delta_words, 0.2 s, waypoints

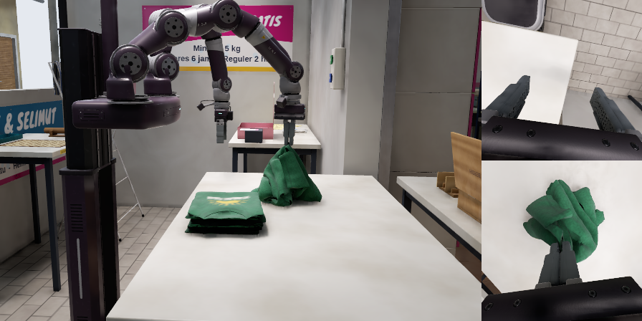R 159 205 1462, 0 100 0, -97 0 23, 5. L -77 252 1865, 0 100 0, 7 0 100, 94. Base. Camera 400, 0 18 98, 100 -1 0

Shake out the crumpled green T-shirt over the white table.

R left 6 up 22 away 5 cw 9 open 2 L right 0 B500500500
